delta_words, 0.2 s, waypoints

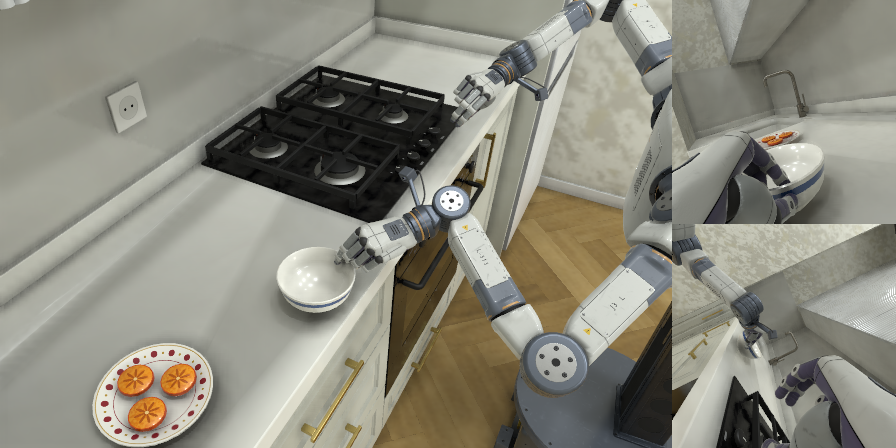R 279 622 1109, -66 71 -23, -32 -55 -77, 43, tips 15 18 124, 24 76 125, 7 76 125, -10 40 66, -22 39 59. L 4 707 735, -68 73 -1, 59 55 59, 0, tips 16 -40 123, 17 -55 124, 6 -44 65, -10 -41 57, -22 -41 52. Base. Camera 758, -1 64 77, 100 1 0

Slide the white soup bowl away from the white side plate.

R right 0 tipaway 0 close 1t500500500i500501501m500499500r500500500l500500500 L right 4 away 9 tipaway 0t500493498i501508497m500499498r500498499l500500499 B499500500
